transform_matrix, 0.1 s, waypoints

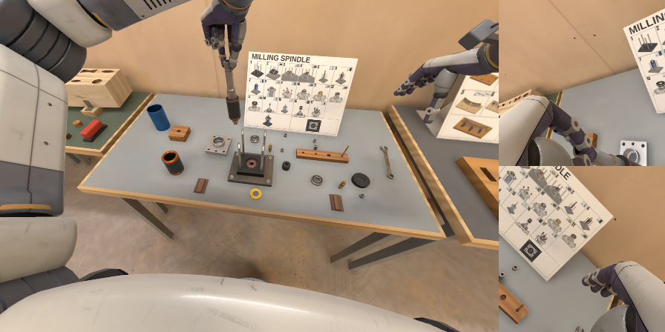R 570 -347 293, 0 0 -100, 99 17 0, 96, tips 15 -12 123, 21 106 124, 4 106 125, -13 107 122, -28 104 102. L 571 114 363, 0 9 -100, -85 -52 -5, 0, tips 16 -43 122, 22 -44 121, 6 -68 129, -10 -43 56, -22 -42 50. Camera 125 10 549, 61 8 -79, 13 -99 0
right matrix: -0.171 0.985 -0.003 0.570 0.985 0.171 0.000 -0.347 0.000 -0.003 -1.000 0.293; gripper: 0.096; thumb: 0.015 -0.012 0.123; index: 0.021 0.106 0.124; middle: 0.004 0.106 0.125; ring: -0.013 0.107 0.122; little: -0.028 0.104 0.102
left matrix: 0.524 -0.851 0.004 0.571 -0.849 -0.522 0.086 0.114 -0.071 -0.049 -0.996 0.363; gripper: 0.000; thumb: 0.016 -0.043 0.122; index: 0.022 -0.044 0.121; middle: 0.006 -0.068 0.129; ring: -0.010 -0.043 0.056; little: -0.022 -0.042 0.050

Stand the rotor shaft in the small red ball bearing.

right matrix: -0.171 0.985 0.003 0.570 0.985 0.171 0.000 -0.347 0.000 0.003 -1.000 0.293
left matrix: 0.657 -0.754 -0.018 0.535 -0.749 -0.655 0.105 0.062 -0.091 -0.055 -0.994 0.339; thumb: 0.015 -0.061 0.113; index: 0.024 -0.054 0.125; middle: 0.004 -0.035 0.110; ring: -0.010 -0.043 0.055; little: -0.021 -0.042 0.050
